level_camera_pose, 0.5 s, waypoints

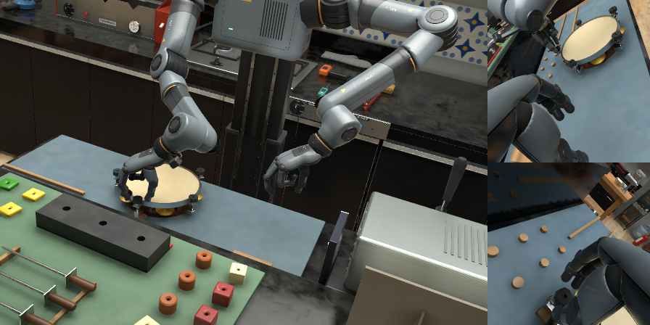R -170 731 1097, 0 100 0, -100 0 8, 33, tips 17 22 124, 26 71 125, 6 71 124, -13 40 65. L 202 675 1126, 0 100 0, 99 0 16, 55, tips 16 -11 123, 27 -83 125, 6 -83 125, -13 -40 66. Base. Camera 815, 7 48 88, 99 -14 0
R457683524500600500400500508033t500500500i500500500m500500500r500500500 L551669531500600500599500516055t500500500i500500500m500500500r500500500 B500500500

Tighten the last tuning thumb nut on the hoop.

R457681525500600501408501460039t500497500i500503500m500503500r500500501 L550669532500600500599500515056
